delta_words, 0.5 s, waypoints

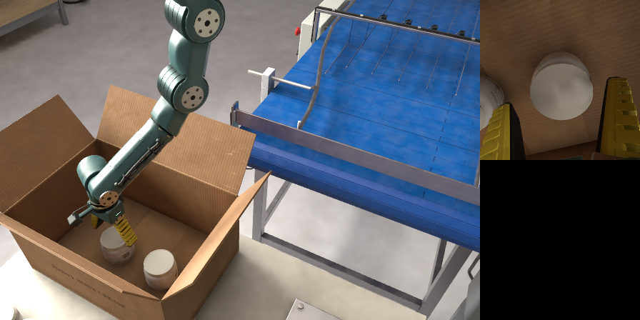R -338 919 696, 0 100 0, -86 0 50, 92. Base. Camera 1010, 0 68 74, 100 0 0

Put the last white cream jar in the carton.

R left 4 up 188 away 5 tipaway 0
